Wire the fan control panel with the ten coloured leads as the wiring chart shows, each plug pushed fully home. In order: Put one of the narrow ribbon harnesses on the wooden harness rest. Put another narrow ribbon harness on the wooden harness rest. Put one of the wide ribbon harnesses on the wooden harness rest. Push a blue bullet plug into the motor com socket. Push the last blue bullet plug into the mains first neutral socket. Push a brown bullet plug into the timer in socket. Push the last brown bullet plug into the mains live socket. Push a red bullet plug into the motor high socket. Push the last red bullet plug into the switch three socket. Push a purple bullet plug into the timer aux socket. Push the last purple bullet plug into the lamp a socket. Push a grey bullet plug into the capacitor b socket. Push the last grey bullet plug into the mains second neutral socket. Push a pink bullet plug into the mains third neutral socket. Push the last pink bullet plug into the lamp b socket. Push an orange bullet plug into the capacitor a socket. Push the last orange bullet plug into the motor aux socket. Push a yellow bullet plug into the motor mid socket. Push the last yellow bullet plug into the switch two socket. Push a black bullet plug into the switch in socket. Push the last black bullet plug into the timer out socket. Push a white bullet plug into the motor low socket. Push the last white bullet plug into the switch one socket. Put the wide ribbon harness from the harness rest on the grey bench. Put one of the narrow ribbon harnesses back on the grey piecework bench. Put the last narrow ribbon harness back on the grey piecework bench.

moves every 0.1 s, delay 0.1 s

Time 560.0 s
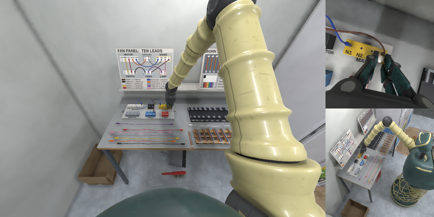C541 R518646434501595532600500497018e547495349 E482540

R499485494
R499473490
R500463487e519477479
R500455487
R501451488
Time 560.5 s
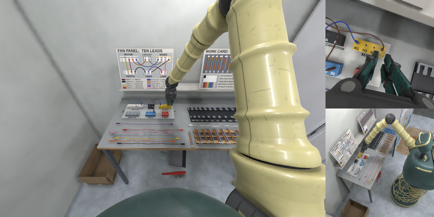C541 R517632429501595533600500498018e551487343 E482540

R501449487498499499500
R502451485497497497500
R505466483493493494500e527490485
R507484481489489490500e522500498
R509501479485486486500e510508508
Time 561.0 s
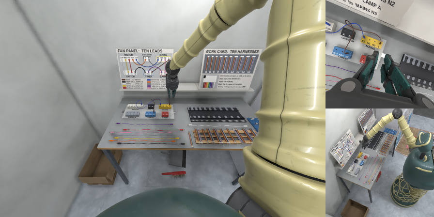C541 R519609420506597524599492508018e566476329 E482540

R510509477482484483500e499512514
R510511476481483482500e490513517
R510512476481482481500e483512517
R509514475481481481500e477512516
R509515475481482481522
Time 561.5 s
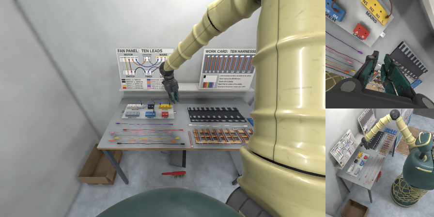C541 R524614408531595500587472541018e563480335 E482540

R509515475481482482500
R509515475480482482500
R509516476480482481500
R508517477481482481500e463518516
R506517476482482481500e463520515
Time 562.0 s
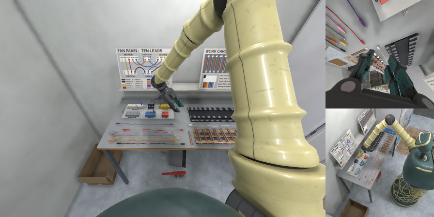C541 R529622394563576484556469577040e547487342 E482540

R506517475481482482500
R506518476481483482500
R506519476482483482500
R505522477484484483500
R503523479486486486500e466528511
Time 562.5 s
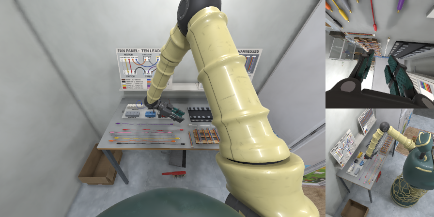C541 R533633380590542490515490598040e522501350 E482540

R502522485490490491500
R502519492494495495500
R501513497
R499506499
R499502500500500500500
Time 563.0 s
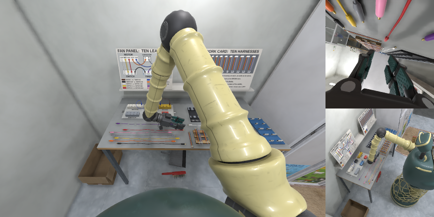C541 R534642376594533495505500600040e514511354 E482540

hold
R500500500
hold
R500500499500500500481
R500503500
R500507500
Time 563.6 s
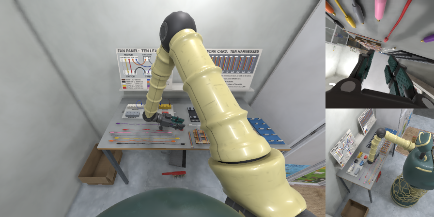C541 R533642376594532495505500600036e514511354 E482540

R500514500501499500500
R500519499e496515507
R500517499
R501513500
R501508501
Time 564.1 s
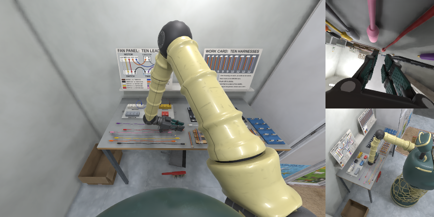C541 R534650375595532496504500600021e512517357 E482540

R500504500
R499502500
hold
R500501499500500500480
hold
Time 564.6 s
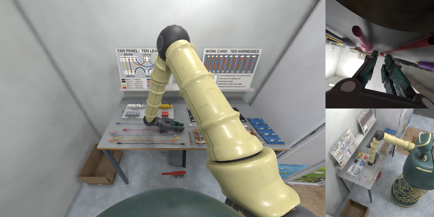C541 R534652376595532496504500600021e511519358 E482540

hold
R500501501
hold
hold
R500495500
R500488500
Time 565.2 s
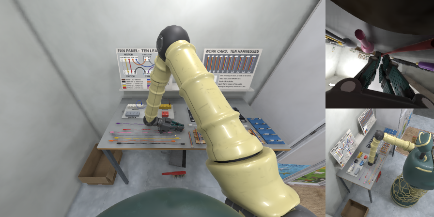C541 R534652376595532496504500600008e511518358 E482540

R499473500500500501500e510476491
R496461503501501502500e515467486
R489461508505505505500e516467484
R479469514508509507500e515475487
R468478523512512511500e513483492
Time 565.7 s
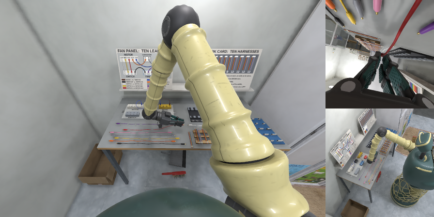C541 R530636378592538494509495599008e518503351 E482540

R460485529515515515500e512489496
R456488530517517517500e512492498
R455489529518517517500e511493498
R455489529518517517500e510493498
R454489529518518518500e509494498
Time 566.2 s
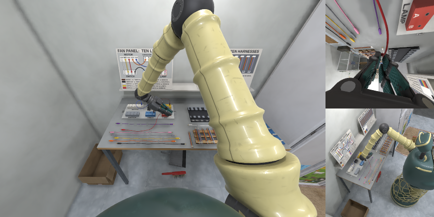C541 R510628392577562485538475589008e522499349 E482540

R453491530519518519500e506496498
R452493530519517518500e503497498
R451493530518517518500
R452493529518517518500
R453493528519517518500
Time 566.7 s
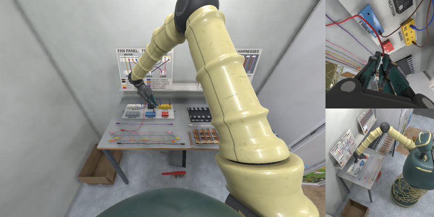C541 R484623409548587490573467560008e524498348 E482540

R453493528519518519500
R452493528519518519500e493497495
R451495529519517518500e487498494
R452497528518516518500
R454501525517516517500
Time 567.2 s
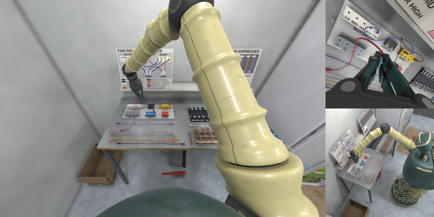C541 R459619425517598512596481521008e518497345 E482540

R463508520514513514500
R473515515511509510500
R485519508507505506500
R495519503
R499514500
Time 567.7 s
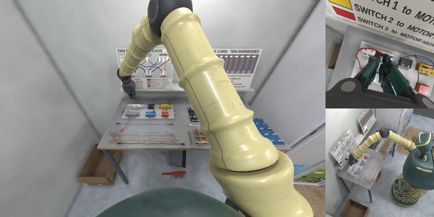C541 R441625435501595532600500498008e505501343 E482540

R500507500
R500503500
hold
hold
hold
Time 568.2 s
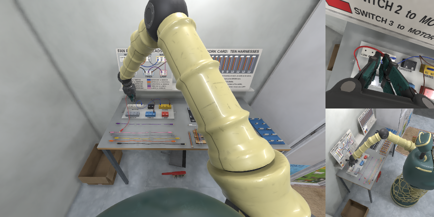C541 R441628435500595532600500498008e504502343 E482540

hold
hold
hold
hold
hold
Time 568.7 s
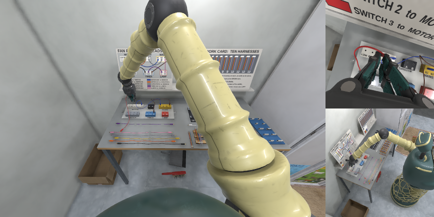C541 R441628435500595532600500498008e504502343 E482540

hold
hold
hold
hold
hold
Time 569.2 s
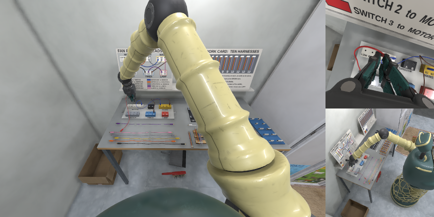C541 R441628435500595532600500498008e504502343 E482540

hold
hold
R500502500
R500506499
R500515499
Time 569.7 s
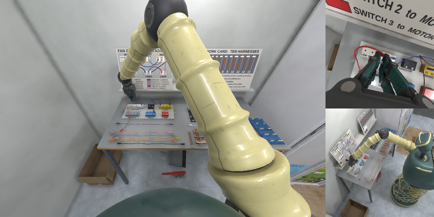C541 R441628436501595532600500498008e504502344 E482540

R500524500e496513507
R500528501
R500526501
R500518500
R500510499500501500500
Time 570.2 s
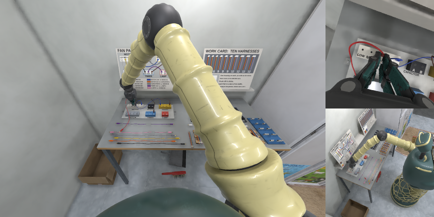C541 R441641436500595532600500498008e500509347 E482540

R500507498
R499508499
R500509499
R500509499
R500509499
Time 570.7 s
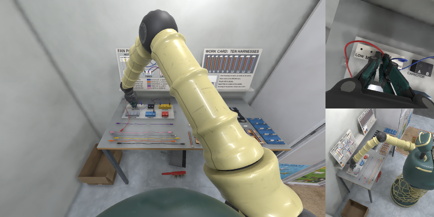C541 R441644436501594533600500497008e498510347 E482540

R500508499499500500500
R500507499
hold
hold
hold
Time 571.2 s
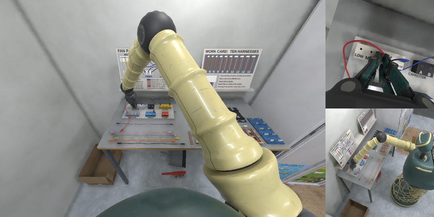C541 R441646436500594534600500497008e497511347 E482540

R499504499
R499502499498500500514
R500501499498500500509
R500500499
hold
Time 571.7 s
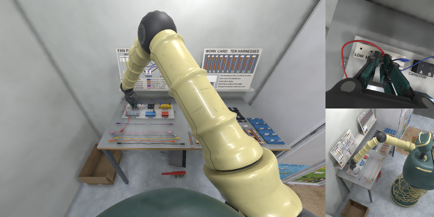C541 R441646435501594533600500497017e498511347 E482540

hold
hold
hold
hold
hold
